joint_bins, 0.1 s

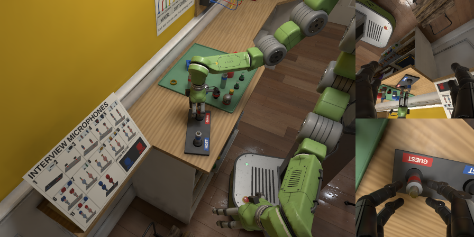R joints -28 16 18 59 142 115 63, 504 26 72, 0 0 -100, -30 96 0, 42, tips 18 -29 146, 18 29 146, -18 28 146, -18 -29 146. L joints 69 -7 58 50 134 162 -101, 304 503 181, 26 -43 -87, 85 52 0, 126, tips 18 74 147, 18 -74 147, -18 -74 147, -18 74 147. Torso joints 835. Base. Camera 435 830 946, 12 -64 -76, -98 -20 0

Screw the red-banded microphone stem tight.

126 127 131 126 127 127 93 86 128 128 128 128 128 128 128 128 128 128 128 128 128 128 128 128 128 128 128 255 128 128 128 128 128 128 128 128 128 128 128 128 128 128 128 128
